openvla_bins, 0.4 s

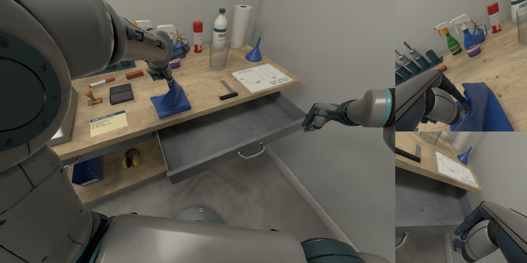R 396 -19 482, 1 59 81, 28 -78 56, 5, tips 15 38 122, 21 58 122, 4 58 123, -12 58 120, -27 60 108. L -117 -202 555, 17 48 86, 51 71 -49, 0, tips 17 -46 122, 16 -61 122, 6 -34 72, -8 -28 64, -17 -31 56. Camera 610, 0 -59 -81

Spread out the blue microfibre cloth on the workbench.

128 128 128 128 128 128 14 128 128 128 128 128 128 128 128 128 128 128 128 128 128 128 128 128 129 128 128 128 0 128 128 128 128 128 128 128 128 128 128 128 128 128 128 128
